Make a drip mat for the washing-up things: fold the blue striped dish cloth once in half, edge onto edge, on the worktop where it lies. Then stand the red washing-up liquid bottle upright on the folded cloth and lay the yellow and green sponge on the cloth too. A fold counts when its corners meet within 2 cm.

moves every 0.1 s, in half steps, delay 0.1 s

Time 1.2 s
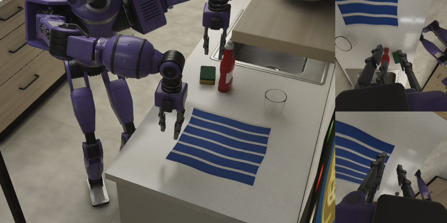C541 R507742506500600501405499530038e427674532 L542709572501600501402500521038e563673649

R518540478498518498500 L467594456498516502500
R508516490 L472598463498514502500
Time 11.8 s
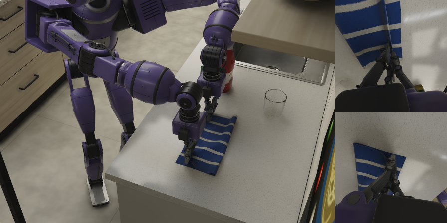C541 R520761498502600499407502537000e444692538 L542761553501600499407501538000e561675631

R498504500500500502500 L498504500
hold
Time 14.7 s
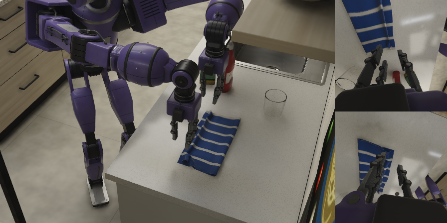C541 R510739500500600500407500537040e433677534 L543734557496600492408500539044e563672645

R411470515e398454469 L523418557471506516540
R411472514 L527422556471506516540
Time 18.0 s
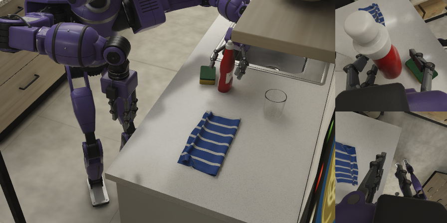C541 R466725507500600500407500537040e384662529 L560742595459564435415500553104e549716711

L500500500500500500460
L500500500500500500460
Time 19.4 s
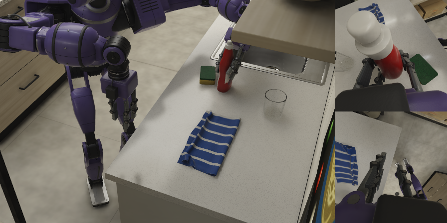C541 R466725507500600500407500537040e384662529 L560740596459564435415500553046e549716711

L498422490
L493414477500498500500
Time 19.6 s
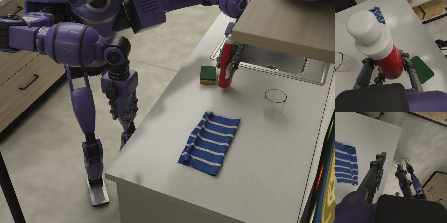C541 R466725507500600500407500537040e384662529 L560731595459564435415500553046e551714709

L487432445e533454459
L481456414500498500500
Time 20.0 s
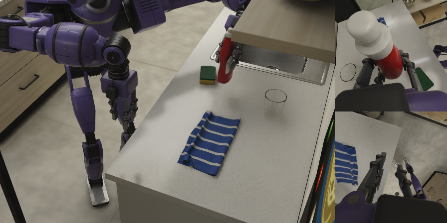C541 R466725507500600500407500537040e384662529 L556721578461565435414500551046e559703697

L475498395498494500500
L476500397e526442424
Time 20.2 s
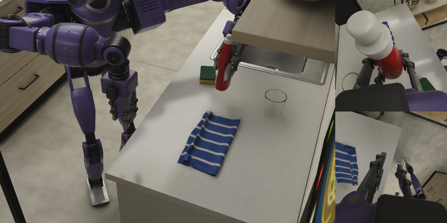C541 R466725507500600500407500537040e384662529 L553722566461564434413499550046e562698688

L477500396500494498500e519434421
L477502396500494498500e513432412
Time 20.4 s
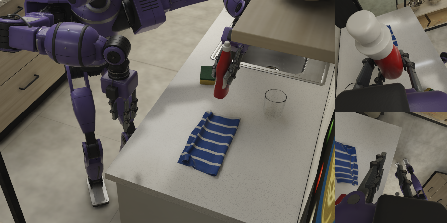C541 R466725507500600500407500537040e384662529 L550722554462564433413499549046e565690679

L475500395
L475500395498494498500
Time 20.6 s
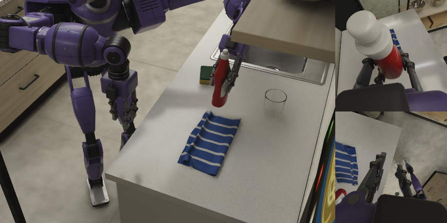C541 R466725507500600500407500537040e384662529 L547722543463565433412499548046e566683668

L477500396
L477500396500494500500
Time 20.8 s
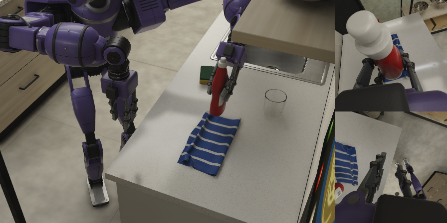C541 R466725507500600500407500537040e384662529 L544723531464564432411500546046e564675657

L477502396500494500500e477456396
L480510398500494498500e476474397
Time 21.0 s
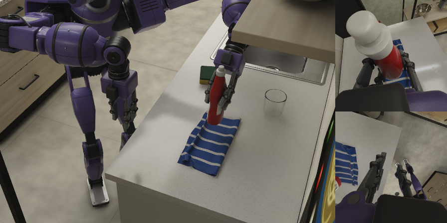C541 R466725507500600500407500537040e384662529 L542723519465565432410499545046e562670645

L483526412
L486544431498496498500e485510425
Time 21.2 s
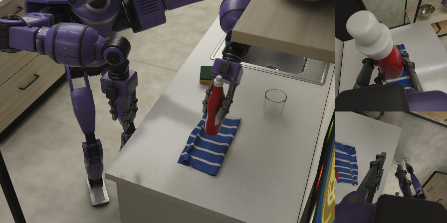C541 R466725507500600500407500537040e384662529 L539726509466565432410499544046e559669634

L495556462e500530457
L502556489e507532484
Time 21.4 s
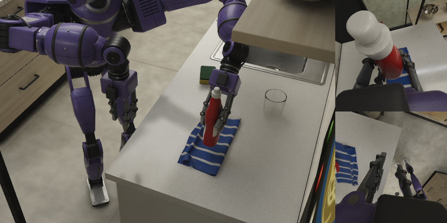C541 R466725507500600500407500537040e384662529 L538733504467565431410500543046e559672628

L505546503
L503532504
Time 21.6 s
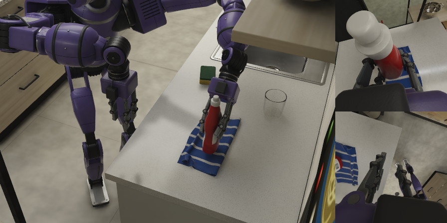C541 R466725507500600500407500537040e384662529 L538739504467564431409500542046e559675627

L502516502
hold
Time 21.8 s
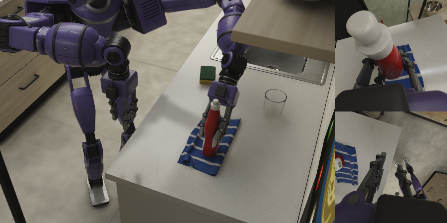C541 R466725507500600500407500537040e384662529 L538741504467564431409500542046e560675627

hold
hold
hold
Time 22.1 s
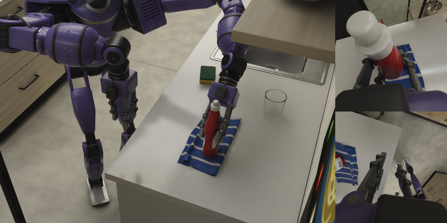C541 R466725507500600500407500537040e384662529 L539741504468564431409500542046e560675627

L500500500500500500540
L498500500500500500540
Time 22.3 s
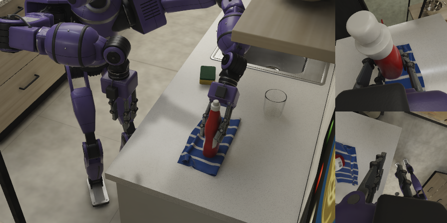C541 R466725507500600500407500537040e384662529 L539741504468564431409500542046e560676627

L498498502500500500540
L500498502500500500540
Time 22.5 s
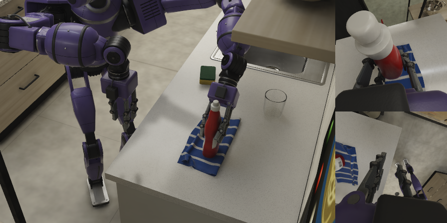C541 R466725507500600500407500537040e384662529 L538741504468564431409500542046e560675627

L500498500500500500540
L500500502500500500539
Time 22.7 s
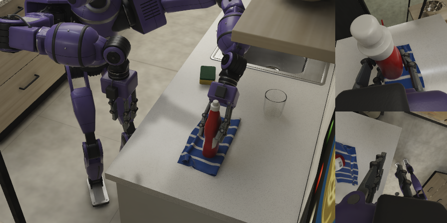C541 R466725507500600500407500537040e384662529 L538741504468564430409500542068e560675627

hold
hold
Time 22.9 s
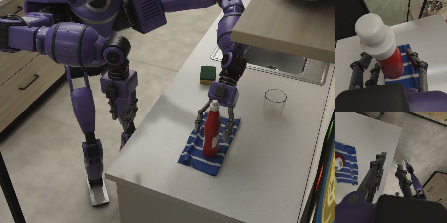C541 R466725507500600500407500537040e384662529 L538741504468564430409500542088e560675627

L500502500
hold
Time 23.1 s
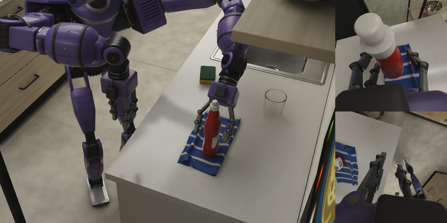C541 R466725507500600500407500537040e384662529 L538741504468564430409500542092e560675627

L500496502
L507472515
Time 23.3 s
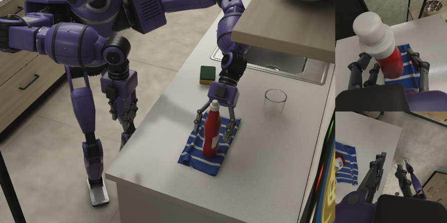C541 R466725507500600500407500537040e384662529 L538741504468564430409500542092e560675627

L514444532
L519426545502500500500
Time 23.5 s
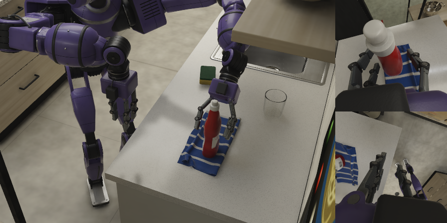C541 R466725507500600500407500537040e384662529 L540735507468564430409500542092e561674632

L519422555
L518438570506498499500
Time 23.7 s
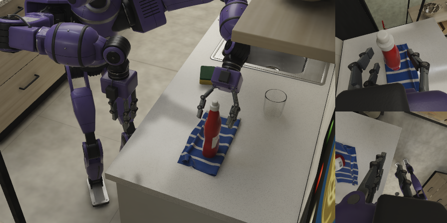C541 R466725507500600500407500537040e384662529 L542726513468564431409500542092e562672639

L515462585512494498500
L509488596514494497500
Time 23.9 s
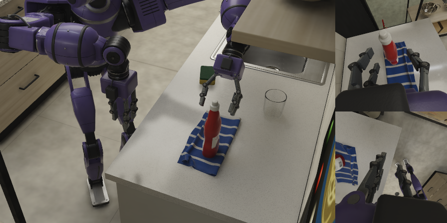C541 R466725507500600500407500537040e384663528 L544721523470567432408500540092e563672648

L504510601516494497500
L502520602518492497500
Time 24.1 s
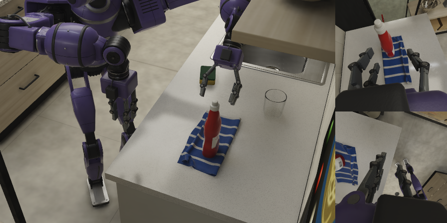C541 R466725507500600500407500537040e384663528 L544722534473571435407499537092e565676658

L502522602517492495500
L502522602517492495500
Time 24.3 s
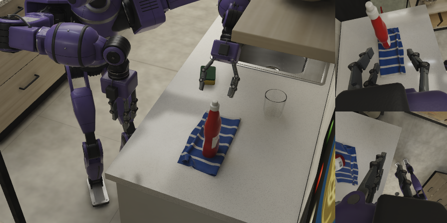C541 R466725507500600500407500537040e384663528 L545724545477576439406499534092e565681667

L502522602520492496500e497542568
L502522602520492496500e492540565
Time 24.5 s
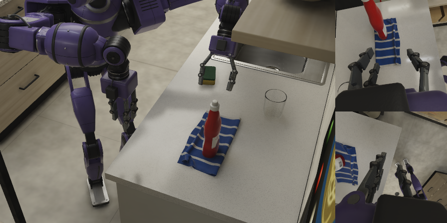C541 R466725507500600500407500537040e384662528 L545727556480580443405498530092e565687675

L502522602520492496500e489540567
L502522602520492496500e485536566
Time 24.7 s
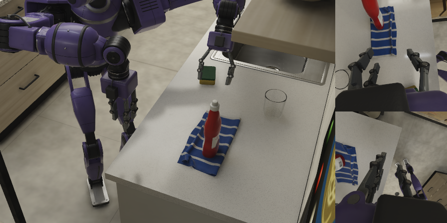C541 R466725507500600500407500537040e384663528 L545729567484583447404498527092e564692683

L502522604520494496500
L500522604520492496500
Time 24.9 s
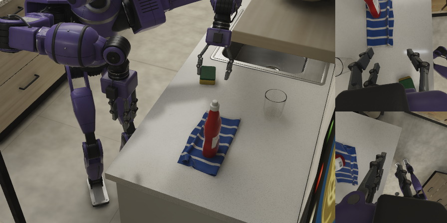C541 R466725507500600500407500537040e384663528 L545731579487587453403498524092e562696690

L502522602518492497500
L502522602518492497500
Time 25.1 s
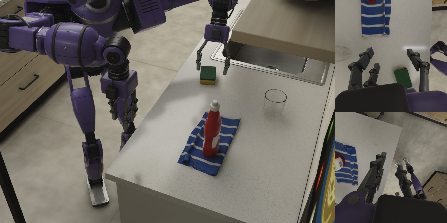C541 R466725507500600500407500537040e384663528 L546733590490590457402498520092e559701697

L502520604520492496500e464524564
L502520602520492496500
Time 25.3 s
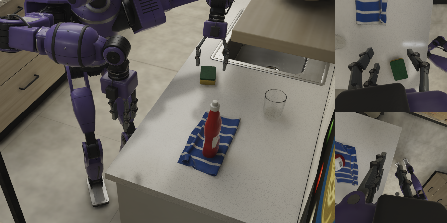C541 R466725507500600500407500537040e384663528 L546736601492592463401499516092e554704705

L501520596520494496500
L500518582516494497500
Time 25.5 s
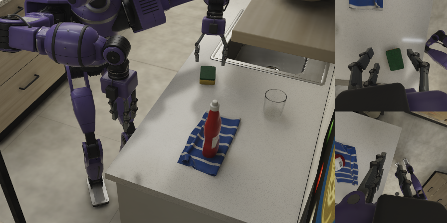C541 R466725507500600500407500537040e384663528 L546738612495595468401499514092e550707711

L500514563512496498500
L501508538510498498500
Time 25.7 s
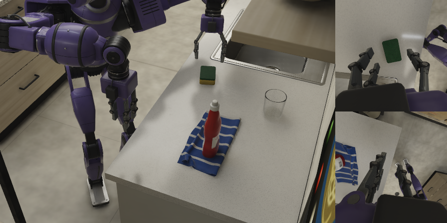C541 R466725507500600500407500537040e384663528 L546739619497596472401500512092e546709716

L501502516
hold
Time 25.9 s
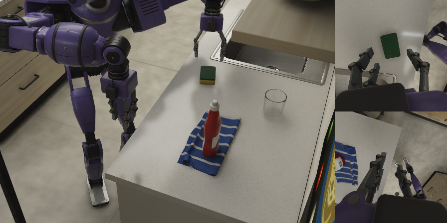C541 R466725507500600500407500537040e384663528 L546740621497596474401500511092e545709716

L500502502
hold
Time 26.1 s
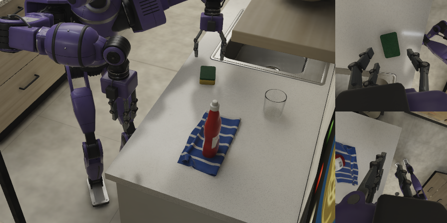C541 R466725507500600500407500537040e384662529 L546740621497597474401500511092e545709717

L500500500
L500504498
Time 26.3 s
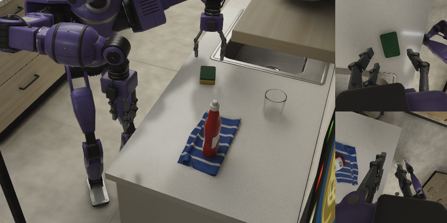C541 R466725507500600500407500537040e384662529 L546740622497597474401500511092e545709717

L499526494
L498552488
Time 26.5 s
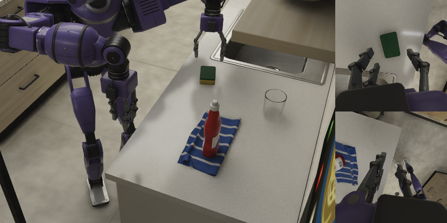C541 R466725507500600500407500537040e384662529 L546742621497597474401500511092e545709717

L499562486
L499560486
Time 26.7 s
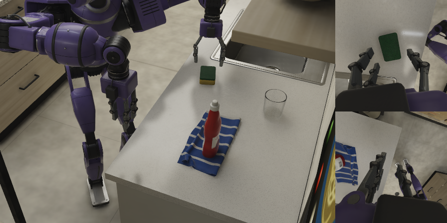C541 R466725507500600500407500537040e384662529 L546749619497597475401500512092e545710717

L498550488
L498538492
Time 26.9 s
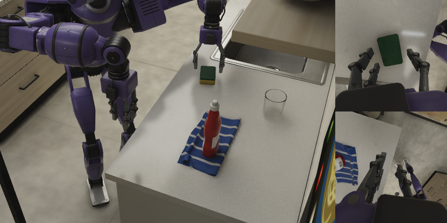C541 R466725507500600500407500537040e384662529 L546755618497597475401500512092e545711716

L499520496
hold
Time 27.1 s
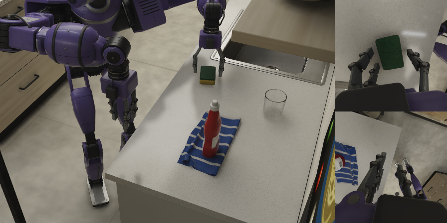C541 R466725507500600500407500537040e384662529 L546758617497597475401500512092e545711716

hold
L500500502500500500460
L500500502500500500460
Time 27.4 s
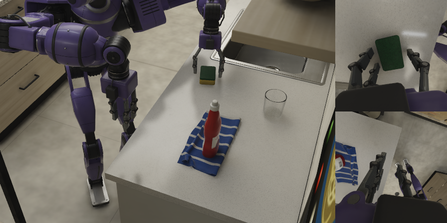C541 R466725507500600500407500537040e384662529 L546758617497597474401500512092e545711716

L500500500500500500460
hold
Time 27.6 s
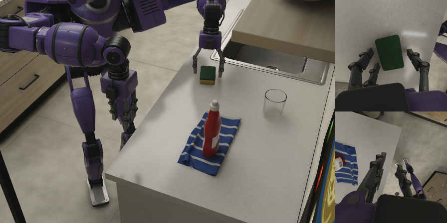C541 R466725507500600500407500537040e384662529 L546758617497597474401500512092e545712716

hold
L500500500500500500463
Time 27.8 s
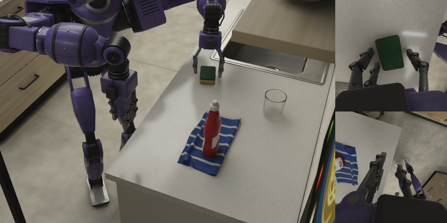C541 R466725507500600500407500537040e384662529 L546758617497597474401500512077e545711716

hold
hold
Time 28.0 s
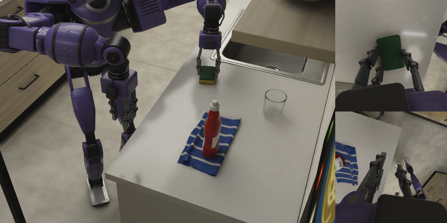C541 R466725507500600500407500537040e384662529 L546758617497597474401500512054e545711716

hold
hold
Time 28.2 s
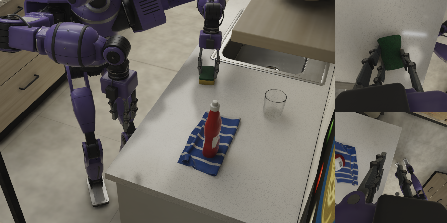C541 R466725507500600500407500537040e384662529 L546758617497597474401500512050e545712716

L500496500
L500468500
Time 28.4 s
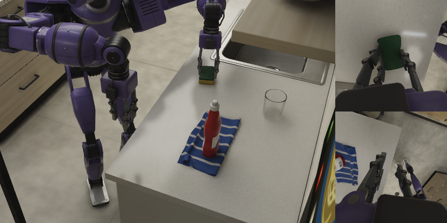C541 R466725507500600500407500537040e384663529 L546757617497597474401500512049e545711716

Re498500500 L501438494e514478487
L502426471500502500500
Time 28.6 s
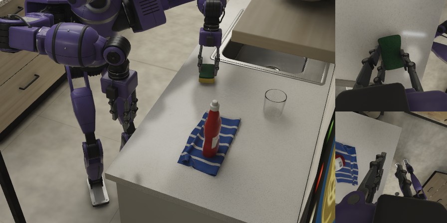C541 R466725507500600500407500537040e384663528 L546751617497597474401500512049e546709715

L505432444500504500500
L508458415500508500500
